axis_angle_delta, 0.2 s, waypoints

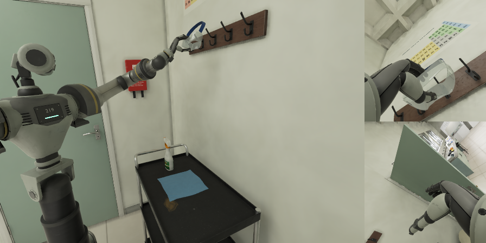R 242 -292 1680, 64 76 8, 77 -63 -11, 81, tips 13 -10 103, 18 89 104, 3 89 105, -11 90 102, -24 88 86. L 460 593 1668, 76 65 0, 2 -2 -100, 39, tips 13 -11 105, 18 -65 105, 3 -60 105, -10 -66 102, -23 -73 91. Camera 775 -414 1500, -34 91 -26, 94 34 -5

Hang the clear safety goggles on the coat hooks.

right position: 0.1 0.1 0.0
left position: 2.1 2.1 -0.4; rotation: 0.88 -0.47 0.00 2.7; gripper: 2.5; thumb: 0.1 -3.4 -1.0; index: 0.0 2.0 -0.4; middle: 0.0 0.8 -0.2; ring: 0.0 0.4 0.0; little: 0.0 0.1 0.1
